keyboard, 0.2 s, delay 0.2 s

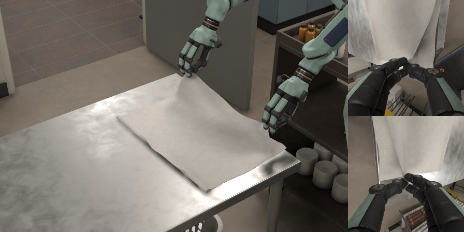R 53 1092 1877, -41 86 -29, -70 -50 -50, 0, tips 0 -7 178, 15 5 179, -15 9 178. L 317 1100 1532, -50 79 -35, 65 61 46, 0, tips 0 4 176, 15 -5 178, -15 -4 177. Camera 1191, 0 57 82, 100 0 0

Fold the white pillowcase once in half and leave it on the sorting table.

R> a2 r2 L> a4 r5 s4 i1 l1
